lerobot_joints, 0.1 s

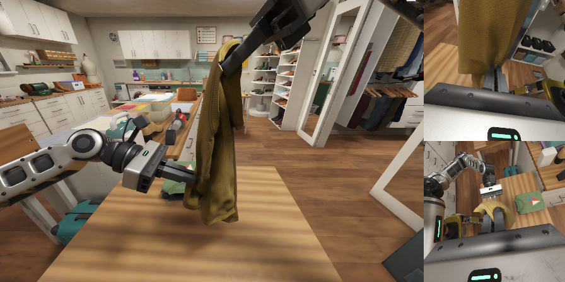R joints 117 32 -70 84 133 -82 -23, 395 -9 1308, -3 72 -69, 100 3 0, 3. L joints 57 60 -51 122 123 -50 -42, 373 65 1086, 3 -93 -38, -100 -3 0, 4. Torso joints 407. Base. Head 3 28. Camera 131 5 1309, 88 5 -47, 5 -100 0
{"right_j1.pos": 116.8, "right_j2.pos": 31.6, "right_j3.pos": -70.4, "right_j4.pos": 84.5, "right_j5.pos": 133.5, "right_j6.pos": -81.8, "right_j7.pos": -22.9, "right_grip.pos": 3, "left_j1.pos": 57.5, "left_j2.pos": 60.4, "left_j3.pos": -50.7, "left_j4.pos": 122.2, "left_j5.pos": 122.6, "left_j6.pos": -50.5, "left_j7.pos": -42.2, "left_grip.pos": 3, "t1.pos": 407.3, "forward.pos": 0.0, "left.pos": 0.0, "turn_left.pos": 0.0, "pan.pos": 3.0, "tilt.pos": 28.0}

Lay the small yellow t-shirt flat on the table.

{"right_j1.pos": 117.1, "right_j2.pos": 31.1, "right_j3.pos": -70.3, "right_j4.pos": 83.9, "right_j5.pos": 133.5, "right_j6.pos": -82.0, "right_j7.pos": -22.8, "right_grip.pos": 4, "left_j1.pos": 58.0, "left_j2.pos": 60.3, "left_j3.pos": -51.8, "left_j4.pos": 122.5, "left_j5.pos": 122.6, "left_j6.pos": -49.5, "left_j7.pos": -42.2, "left_grip.pos": 4, "t1.pos": 404.9, "forward.pos": 0.0, "left.pos": 0.0, "turn_left.pos": 0.0, "pan.pos": 3.0, "tilt.pos": 28.0}
